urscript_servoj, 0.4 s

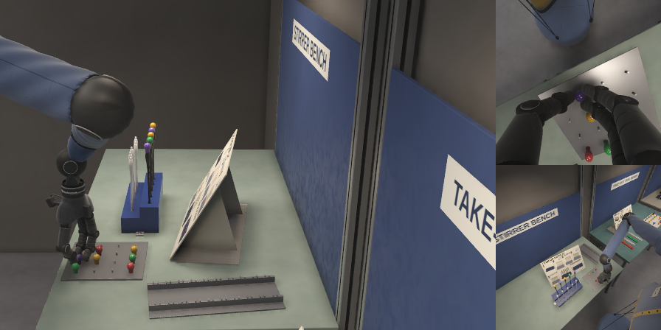R joints 76 48 -117 130 -66 -31 125, 438 -234 35, 0 0 -100, 73 68 0, 9, tips 0 -17 177, 15 15 178, -15 14 178. Torso joints 911. Base. Camera 268 -1819 866, 36 87 -34, 93 -37 3
servoj([1.3211, 0.8416, -2.0345, 2.2708, -1.1539, -0.5400, 2.1796])
rq_move(240)
set_thumb([0.000, -0.017, 0.177])
set_index([0.015, 0.015, 0.178])
set_middle([-0.015, 0.014, 0.178])
set_torso([0.911])
set_base([0.000, 0.000, 0.0000])

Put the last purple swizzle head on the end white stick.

servoj([1.3563, 0.8453, -2.0180, 2.3112, -1.1972, -0.5112, 2.2271])
rq_move(255)
set_thumb([0.000, -0.013, 0.175])
set_index([0.015, 0.012, 0.178])
set_middle([-0.015, 0.012, 0.177])
set_base([0.000, 0.000, -0.0001])
